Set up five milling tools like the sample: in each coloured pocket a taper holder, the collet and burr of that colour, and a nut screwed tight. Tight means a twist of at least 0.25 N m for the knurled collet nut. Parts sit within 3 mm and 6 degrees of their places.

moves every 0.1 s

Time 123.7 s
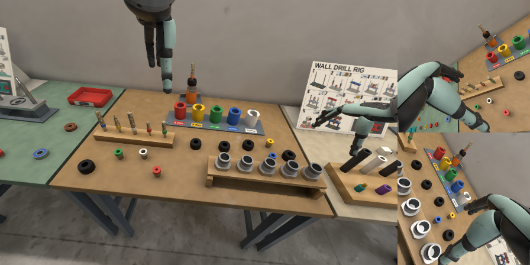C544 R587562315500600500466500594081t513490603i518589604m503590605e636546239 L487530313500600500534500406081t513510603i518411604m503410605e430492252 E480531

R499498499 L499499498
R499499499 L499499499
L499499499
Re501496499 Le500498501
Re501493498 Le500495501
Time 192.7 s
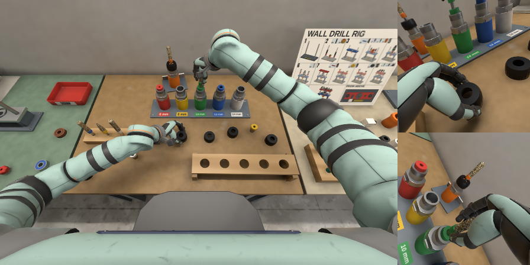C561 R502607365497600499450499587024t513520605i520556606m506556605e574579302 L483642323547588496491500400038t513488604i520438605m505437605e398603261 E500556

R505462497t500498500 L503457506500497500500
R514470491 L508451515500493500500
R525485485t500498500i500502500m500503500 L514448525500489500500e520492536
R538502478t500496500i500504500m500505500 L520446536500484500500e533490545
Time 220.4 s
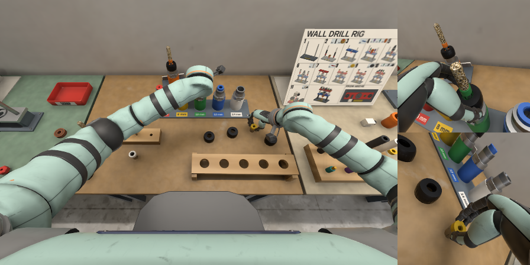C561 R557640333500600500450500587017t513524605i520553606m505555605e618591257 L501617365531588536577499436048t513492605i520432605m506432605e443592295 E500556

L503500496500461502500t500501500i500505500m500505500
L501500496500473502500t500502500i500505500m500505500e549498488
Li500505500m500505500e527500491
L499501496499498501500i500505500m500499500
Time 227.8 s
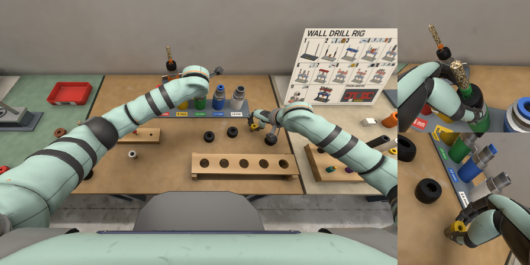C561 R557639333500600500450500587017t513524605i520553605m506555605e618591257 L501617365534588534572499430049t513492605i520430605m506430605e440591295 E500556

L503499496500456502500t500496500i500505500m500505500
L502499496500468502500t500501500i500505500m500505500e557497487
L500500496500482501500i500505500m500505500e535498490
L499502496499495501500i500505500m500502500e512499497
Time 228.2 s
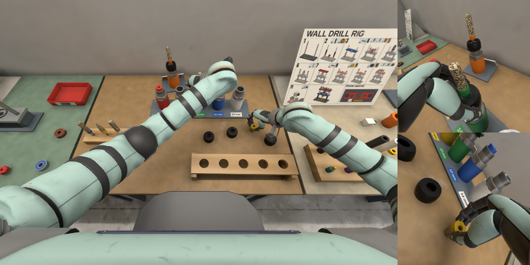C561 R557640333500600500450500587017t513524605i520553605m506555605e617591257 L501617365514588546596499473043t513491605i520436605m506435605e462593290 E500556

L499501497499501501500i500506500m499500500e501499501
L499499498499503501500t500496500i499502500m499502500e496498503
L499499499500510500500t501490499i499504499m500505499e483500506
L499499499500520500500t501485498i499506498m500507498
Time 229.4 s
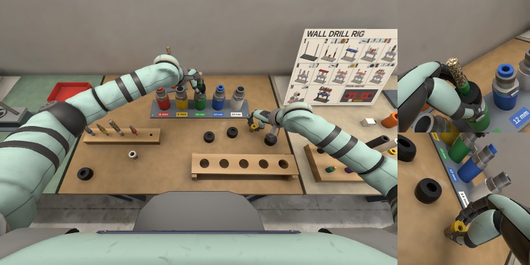C561 R557640333500600500450500587017t513524605i520553605m506555605e618591257 L502618365545589490481499402038t514487604i521437605m506436605e419578299 E500556

L498497504500540499500
L499497503501532498500
L498497501500521498500
hold
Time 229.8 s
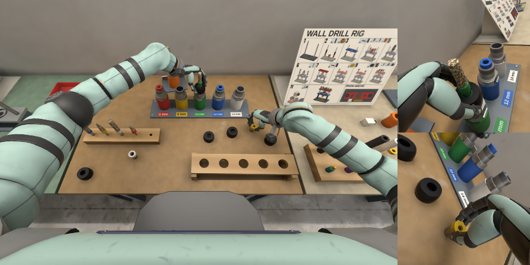C561 R557640333500600500450500587017t513524605i520553605m506555605e617591257 L501618365536588470437500422038t514488605i521438605m505437605e425575303 E500556

hold
L498498498
hold
hold
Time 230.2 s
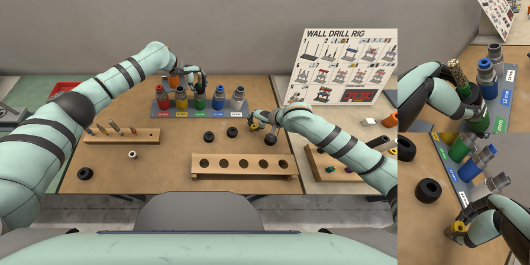C561 R557640333500600500450500587017t513524605i520553605m506555605e617591257 L501618365536588470436500423038t514488605i521438605m505437605e426575302 E500556

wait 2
L498498500t498494499i499503499m500504499
L497498501500497500500t500499500i500501500m500501500
L496498500500487500500t500501500i500499500m500499500
L496498499500477500500t500501500i500498500m500498500
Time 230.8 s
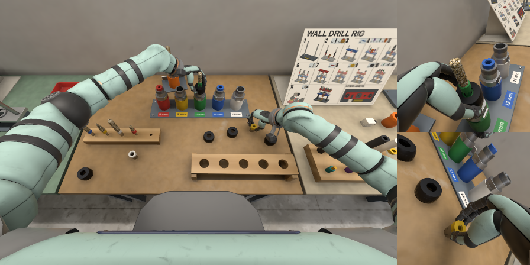C561 R557640333500600500450500587017t513524605i520553605m506555605e617591257 L501618365540588475447500415041t514490605i521436605m506435606e423575302 E500556

L497499497500468501500t500502500i500498500m500498500e482499495
L498499495500461500500t500502500i500498500m500497500e490513491
L500498495500455500500t500505500i500492500m500493500e503524490
L501498496500450500500t499503500i499492500m500494500e519527492
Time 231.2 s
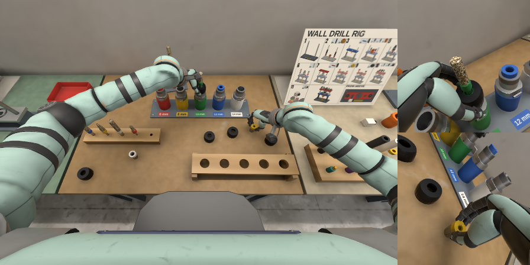C561 R557639332500600500450500587017t513524605i520553605m506555605e618591257 L501618365546589501506498400050t514493605i521431605m506431605e419579299 E500556

L501497497502448500500
L501497497502447501500t499499500i499500500m500501500
L502498497501447501500t500495500i500505500m500505500
L503498497501447501500t500495500
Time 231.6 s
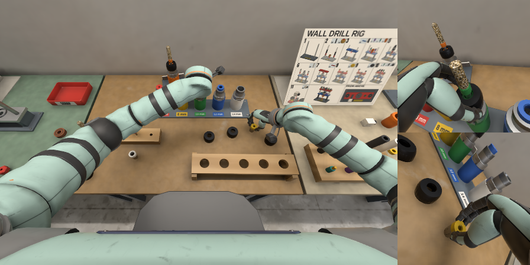C561 R557639333500600500450500587017t513524605i520553605m506555605e618591257 L501618365532588535576499435049t513492605i520430605m506431606e438591295 E500556

L503499496500454501500t500495500i500505500m500505500
L502498496500465501500t500501500i500505500m500505500e559499487
L500499496500479502500i500505500m500505500e540498489
Li500505500m500501500
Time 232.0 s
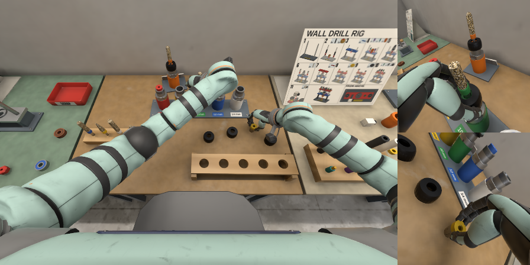C561 R557640333500600500450500587017t513524605i520553605m506555605e617591257 L501618365513588545596500473043t513491605i520436605m506435606e462593290 E500556

L499500497500500501500i500505500
L499500498500502500500i500505500
L499499499500508500500t500496500i500502500m500503499e485498507
L499498500500518500500t500491499i499503499m500505498
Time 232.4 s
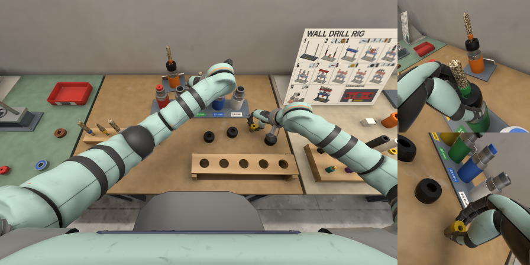C561 R557640333500600500450500587017t513524605i520553605m506555605e617591257 L501618365517588544593500464042t513491605i520437606m506436605e460593291 E500556

L497499501500531500500t501486498i499506498m500508498
L496499501499543500500t501487498e436494513
L496499501499550500500t501486499i499508499m500509499e431483514
L496499502499552500500t500486498e437476510
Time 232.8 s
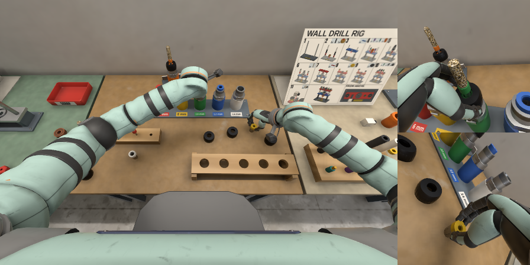C561 R557639333500600500450500587017t513524605i520553605m506555605e618591257 L501618365539589524551501414039t515489605i520438605m506437605e435590296 E500556

L497499502499552499500t498486498e449473507
L498499501499552499500
L498499502499551499500
L498499503499548499500
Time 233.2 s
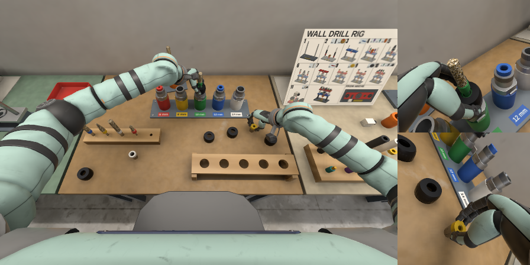C561 R557640333500600500450500587017t513524605i520553605m506555605e618591257 L501618365544589488476499403039t514488604i520437606m506436606e419578299 E500556

L498498503500542499500
Rt502516495i499494499 L498498503501534498500
L498497502500523498500
L498497501500511499500
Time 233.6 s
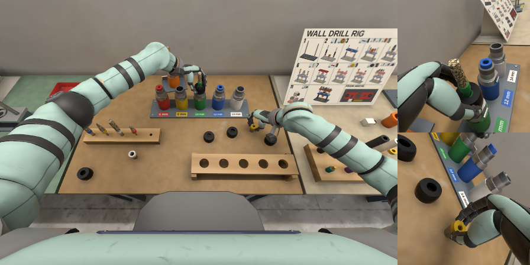C561 R557640333500600500450500587017t514524605i520554605m506555605e617591257 L501618366536588470437500422039t514489604i520438606m506437606e425575302 E500556

L498498500
Lt497487498m499508497
hold
Lt498493499i500505499m500505498
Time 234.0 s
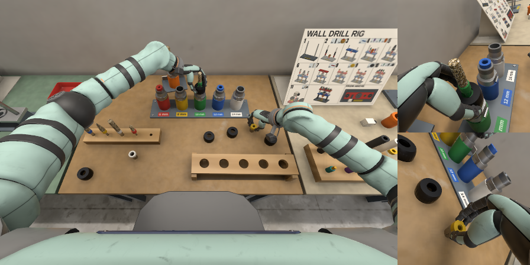C561 R557640333500600500450500587017t514524605i520554606m506555605e618591257 L501618366536588470436500423039t514489604i520438606m505437605e426575303 E500556

Lt500499500i500501500m501500500
Lt500501500i500499500m501499500
Lt500501500i500498500m500498500
Lt500502500i500498500m500498500
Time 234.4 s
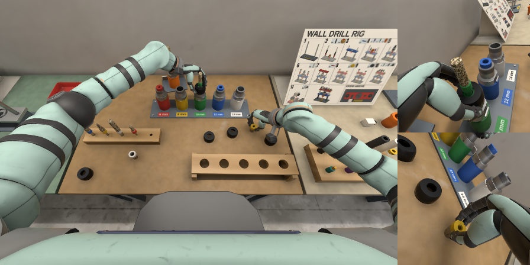C561 R557640333500600500450500587017t514524605i520554606m506555605e618591257 L501618366536588470436500423042t514490604i521436606m506435605e426575303 E500556

Lt500503500i500498500m500497500
Lt500504500i499494500m500494500
Lt499501500
Lt499499500
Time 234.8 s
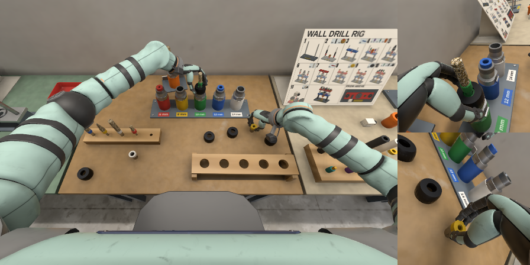C561 R557640333500600500450500587017t514524605i520554606m506555605e618591257 L501618366536588470436500423051t514493604i520430606m506430605e426575303 E500556

hold
L499498499500496500500
L498498498500487500500
L498499497500477501500
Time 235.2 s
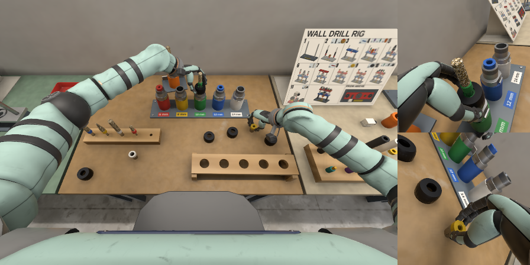C561 R557640333500600500450500587017t514524605i520554606m506555605e618591257 L501618366539589475448500415050t513492604i520429606m506429605e424575302 E500556

L498499496500467501500
L498499495500461500500
L499499495500458499500
L500498496501461499500t500497500i500503500m500503500
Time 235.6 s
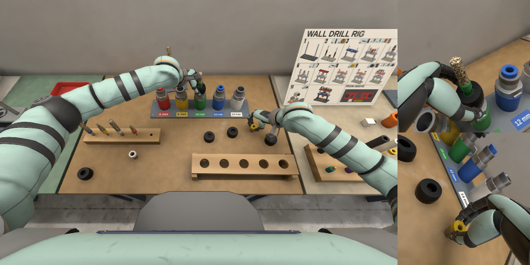C561 R557640333500600500450500587017t514524605i520554606m506555605e618591257 L501618365547588501503499400050t513492604i520429606m506429605e418576300 E500556

L500497498501469499500t500492500i500502500
L500498499501480500500t500498500i501500500m500502500
L500499499500491501500i500504500m500505500
Lt500501500i500505500m500505500
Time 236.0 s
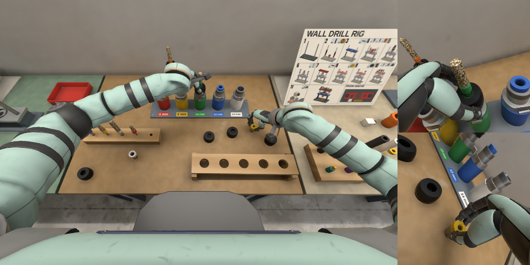C561 R557640333500600500450500587017t514524605i520554606m506555605e618591258 L501618365545588513528500404044t512490604i520432606m506434606e422581299 E500556

Rt500516495i499493498 Lm500505500
Li500506500m500506500
Li500506500m500501500
Li500506500
Lt501492500i500504499m499505499
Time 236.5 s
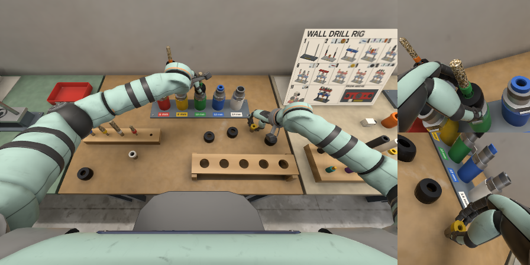C561 R557640333500600500450500587017t514524604i520553606m506555605e618591257 L501618365545588513528500404041t512491605i520438606m506437606e423581299 E500556

L499498498t501480497i499509498m499511497
Lt502469493i498514496m499515495
Lt502469492i498515496m500515495
Lt503469491i498517495m500516494
L499498499500503499500
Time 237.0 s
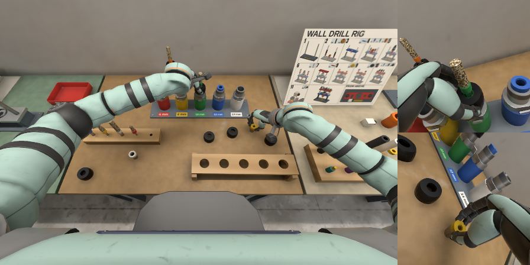C561 R557640333500600500450500587017t514524604i520553606m506555605e618591257 L501618365545589513528500404037t512488604i520439606m505438605e423581299 E500556

L499498500500509499500
L499498500501514500500
L499498500501517500500
L499498500500518500500
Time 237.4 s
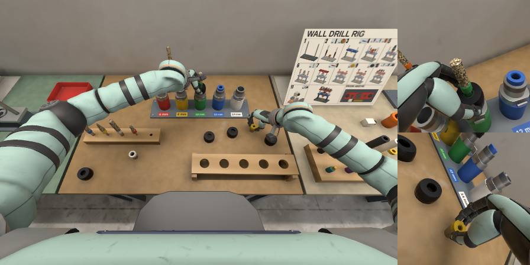C561 R557640333500600500450500587017t514524604i520553606m506555605e618591257 L501618365547588505509500400037t514488604i520439605m506439605e420578299 E500556

L499498500499519500500
L500498500500519500500t500469491
L499498500500519499500
L499498500500518499500
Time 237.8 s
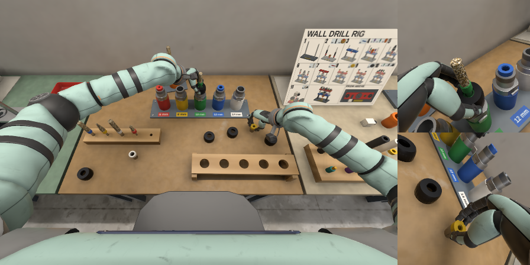C561 R557640333500600500450500587017t514524604i520553606m506555605e618591257 L501618365546588493484500401037t515488604i519439605m505439605e418574300 E500556

L499498499500517500500
L499498499500513500500t497468491
L500497498500507500500
L499497498
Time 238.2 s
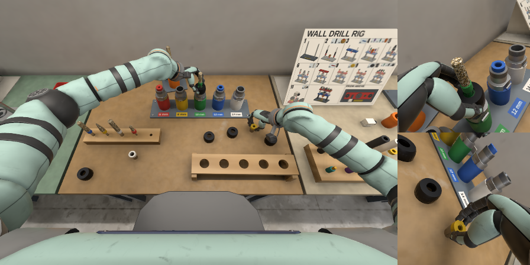C561 R557640332500600500450500587017t514524604i520553605m506555605e618591257 L501618366544588483463501407037t516489605i519439605m505440605e418572301 E500556

hold
Lt495468491m500514496
hold
Lt497475494i500514497m500511497
Lt498490499i500505499m500504499
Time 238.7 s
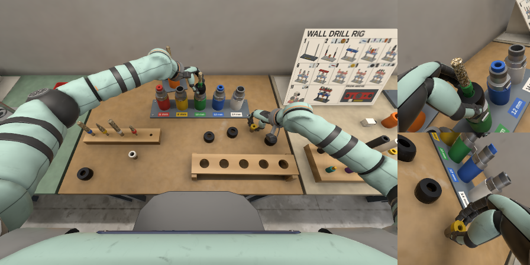C561 R557640332500600500450500587017t514524604i520553606m506555605e618591257 L501618366544588483463501407037t516489605i519439605m505440605e418572301 E500556

Lt500501500i500499500m500500499
Lt500501500i499499500m500499500
Lt500501500i499498500m500498500
Lt500502500i500498500m500498500
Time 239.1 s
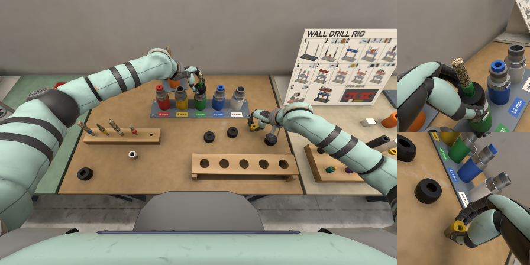C561 R557640332500600500450500587017t514524604i520553606m506555605e618591257 L501618366544588483463500407042t517491605i519436605m505437605e419572301 E500556

Lt500504500i500496500m500495500
Lt498507500i501489500m500488500
Lt497504500i501491500m500490500
Li501495500m500494500
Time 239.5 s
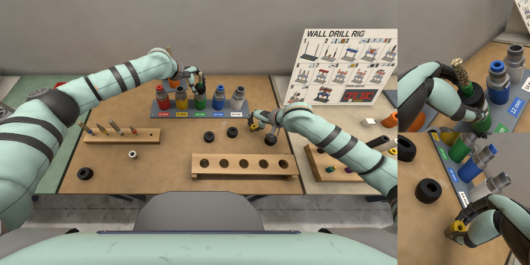C561 R557640333500600500450500587017t514524604i520553606m506555605e618591257 L501618366543588483463500407056t515496605i520427606m505428605e419572302 E500556

Lt498499500
hold
hold
Le502505499
Le505517495
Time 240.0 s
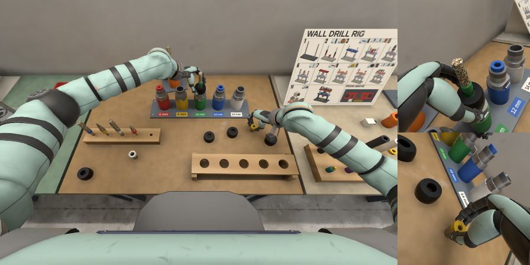C561 R557640333500600500450500587017t514524604i520553606m506555605e618591257 L501618366544588483463500407057t513495605i520426606m505426605e419573301 E500556

L500498498e509526491
Le512528489
Le515527489
Le518527489
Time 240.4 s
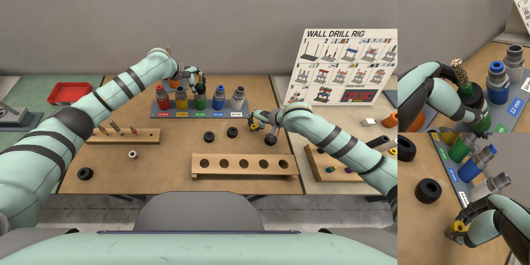C561 R557640333500600500450500587017t514524604i520553606m506555605e618591257 L501618365544588482462500407057t513495605i520426606m505426605e423585297 E500556

L499499499e516520491
Le509509496
hold
L499499499
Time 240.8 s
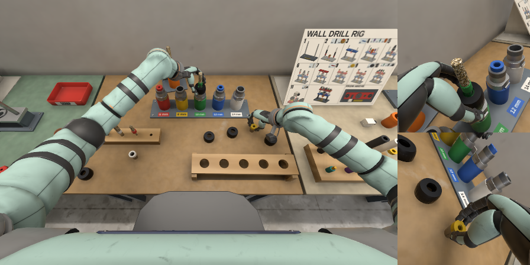C561 R557640333500600500450500587017t514524604i520553605m506555605e618591257 L501618366543588482463500407057t513495605i520426606m505426605e427590294 E500556

hold
hold
R498493500 L500493499
R495485501 L500485499
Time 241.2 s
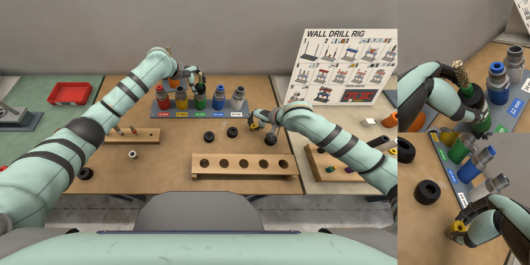C561 R557639333500600500450500587017t514524604i520553606m506555605e618590258 L501617366543588483463500407057t513495605i520426606m505426605e427590295 E500556

R486472505 L498471498
R475457510 L496457498
R462448515 L489454495500500501500
R452444519 L479458491501501502500m500501500
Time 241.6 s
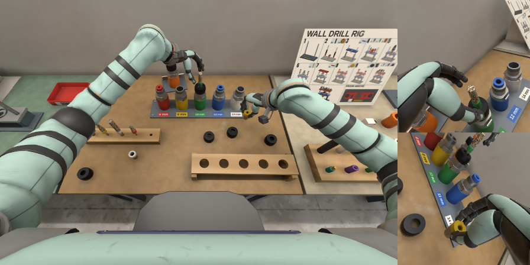C561 R544619339500600500450500587017t513524604i520553605m506555605e614586269 L498599364542589483463500407056t513495605i520426606m505426605e423583298 E500556

R446443521 L465470486502502504500t499494500i500506500m500507500
R444443522 L453484481502502505500t499489500i500511500m500512500
R444448522 L447493478502502506500i500511500m500511500
R444456521 L444497476502502507500t500491500i500505500m500505500
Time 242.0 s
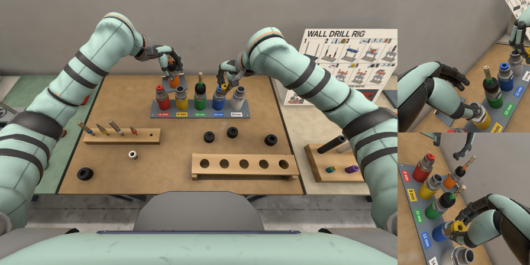C561 R520596349500600500450500587017t513524604i520553606m506555605e597576293 L477593356534593487461501408037t512486605i520437606m505437605e407579292 E500556

R445471521 L443499476503503507500t500497500i500504500m500503500
R445486522 L444499476503503507500t500497500e461497469
R446503522 L444499476502503507500t500497499i500504499m500503499e464495467
R448517522 L444499476502503507500t500499500i500501500m500501500e466492465
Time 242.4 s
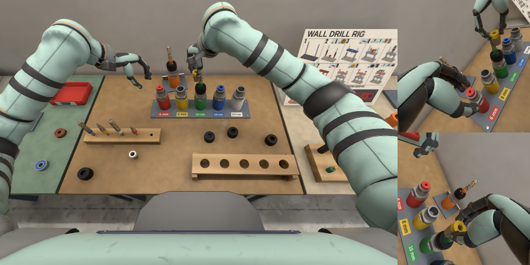C561 R495594359501600499450501587017t513524604i520553606m506555605e573570305 L452593346524597490457502410029t513482604i520440605m505440605e389577278 E500556

R456527519t500515495i498493497 L445499477502502507500
R466534514 L445500477502502507500i500499500
R479529508 L445501476502502507500
R491520503 L445503476503502507500e479492458
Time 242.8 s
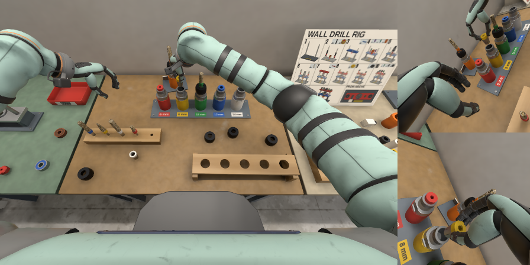C561 R482605364501600499450501587017t513524604i520553605m506555605e557572306 L431594337516599494455501411030t512483605i520440605m505440605e376572260 E500556

R499510501 L445511476503503507500e485500457
R502503500 L445523476502503507500e491506457
L448532478502502507500e497512460
L454537480502501507500e502517466
